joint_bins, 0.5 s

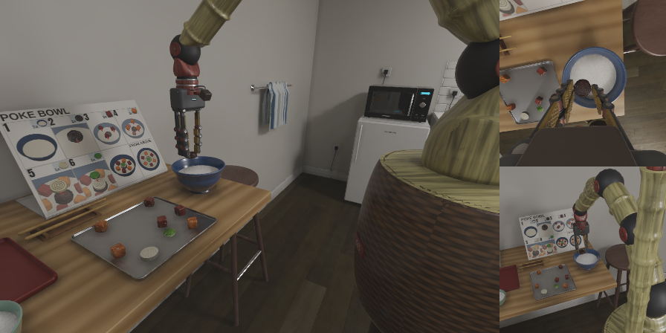R joints 20 34 22 75 1 49 9, 669 -231 1012, 0 2 -100, -51 -86 -2, 39. Torso joints 330. Base. Camera 391 497 1242, 12 -93 -35, -99 -13 2

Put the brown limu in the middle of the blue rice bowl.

136 130 130 128 128 124 120 72 128 128 128 128
